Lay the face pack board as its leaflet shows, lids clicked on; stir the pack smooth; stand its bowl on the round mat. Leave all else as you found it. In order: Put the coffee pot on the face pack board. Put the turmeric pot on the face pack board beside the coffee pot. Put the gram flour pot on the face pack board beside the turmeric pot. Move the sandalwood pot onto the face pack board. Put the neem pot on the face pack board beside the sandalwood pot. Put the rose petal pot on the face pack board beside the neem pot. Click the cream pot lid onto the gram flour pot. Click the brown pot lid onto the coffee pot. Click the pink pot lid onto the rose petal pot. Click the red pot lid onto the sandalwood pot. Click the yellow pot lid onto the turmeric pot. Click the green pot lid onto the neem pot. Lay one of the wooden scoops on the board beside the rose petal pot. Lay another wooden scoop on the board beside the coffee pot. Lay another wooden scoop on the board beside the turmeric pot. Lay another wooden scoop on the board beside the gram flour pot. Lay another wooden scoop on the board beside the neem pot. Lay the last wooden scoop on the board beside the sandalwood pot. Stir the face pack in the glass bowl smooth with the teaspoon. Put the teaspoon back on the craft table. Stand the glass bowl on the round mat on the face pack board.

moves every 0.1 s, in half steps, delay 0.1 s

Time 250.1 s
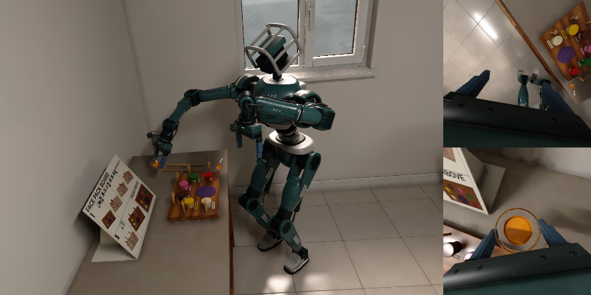C529 R397727632458588477451499587085e442670717 L513672549500600500441500581110e584642551

R578480450e501484465
R579486449e503490462
R581494450500500500500e505496455
R581494453
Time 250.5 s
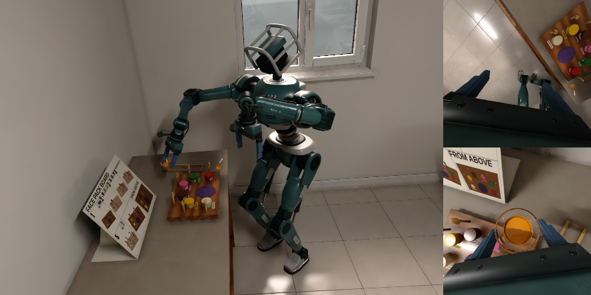C529 R414723622458588478451499587085e443668710 L513672549500600500441500581110e584642551

R582506454
R580508454
R577520457
R574530457
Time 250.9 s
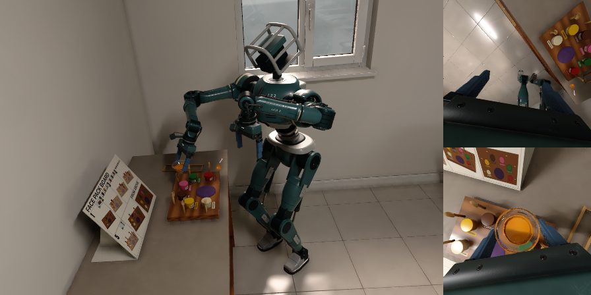C529 R430723612458588477451499587085e444668700 L513672549500600500441500581110e584642551

R573540459
R571546460
R567548462e524524446
R559548465500502500500e524522451
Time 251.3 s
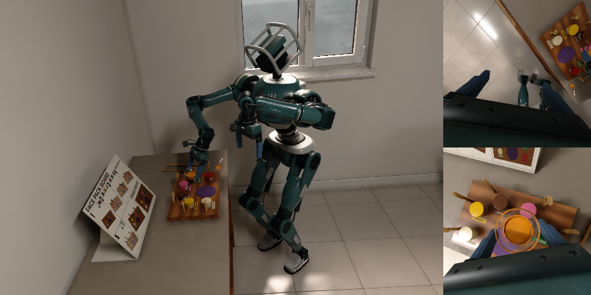C529 R446731603458588477451499587085e448673689 L513672549500600500441500581110e584642551

R547542471
R538536478
R525528485
R517522491
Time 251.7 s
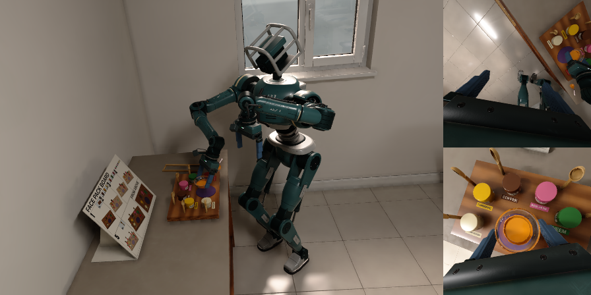C529 R456740597458588478452499588085e453677680 L513672549500600500441500581110e584642551

R507514496
R503508497
R500504500
R500502500
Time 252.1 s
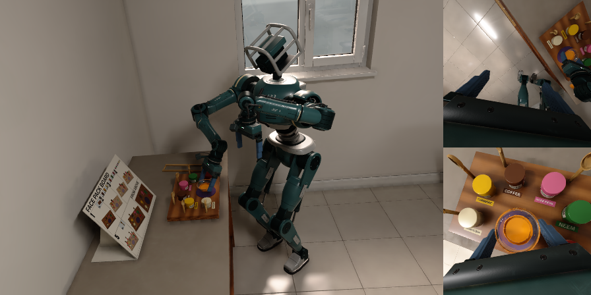C529 R458743596458588478452499588085e454679678 L513672549500600500441500581110e584642551

hold
hold
hold
R499500499
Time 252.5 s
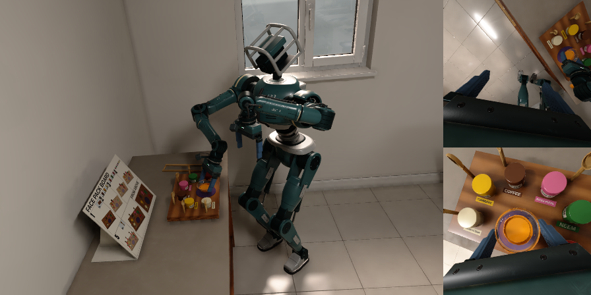C529 R458744596458588478452499588085e454680678 L513672549500600500441500581110e584642551

R497502497
R500506497
R501508499
R500506500
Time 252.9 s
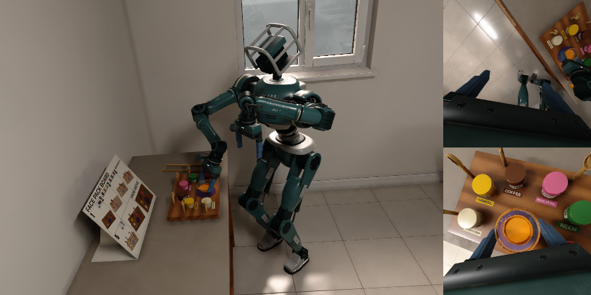C529 R458744595458588478452499588085e455680678 L513672549500600500441500581110e584642551

R500502500500500500520
hold
R500500500
hold
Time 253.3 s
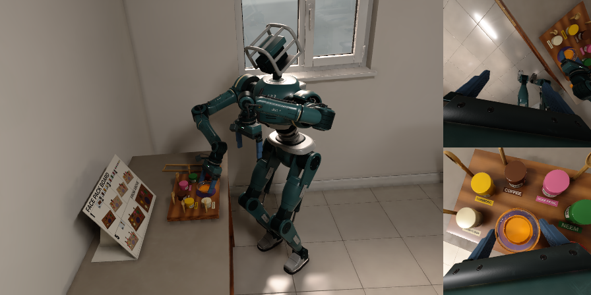C529 R458745595458588478452499588094e455680677 L513672549500600500441500581110e584642551

hold
hold
hold
hold
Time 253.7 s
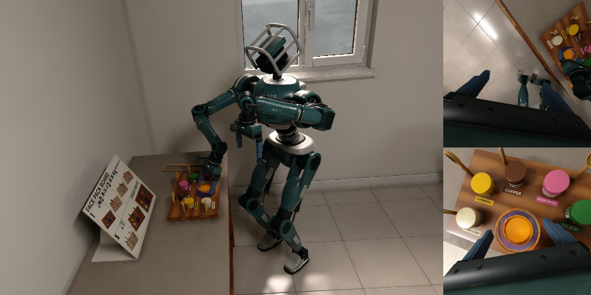C529 R458745595458588478452499588105e455680677 L513672549500600500441500581110e584642551

R501488501
R503474503
R509450505
R517430511
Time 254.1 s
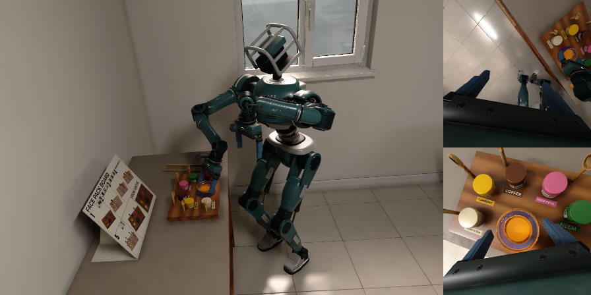C529 R458743596458588478452499588105e455679678 L513672549500600500441500581110e584642551

R530410518
R539404523
R540410522
R536422520
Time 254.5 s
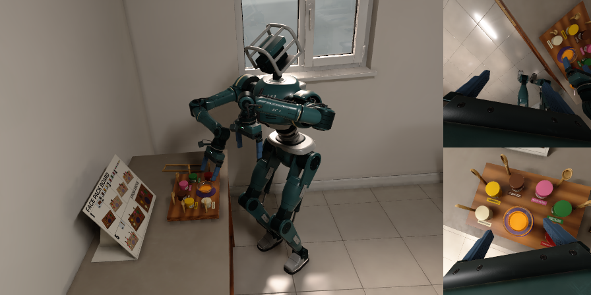C529 R464726599458588477452499587105e452671679 L513672549500600500441500581110e584642551

R526444516e497466500
R517466511e500476500
R509484505
hold
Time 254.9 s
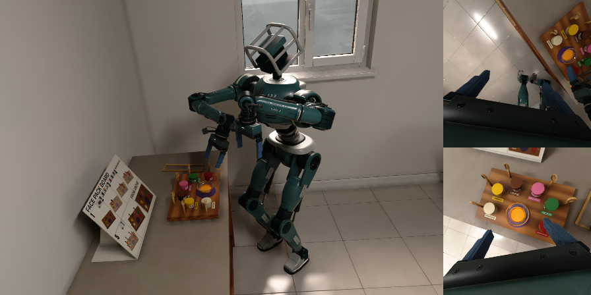C529 R469713602458588478452499588105e452664680 L513672549500600500441500581110e584642551

hold
hold
hold
hold
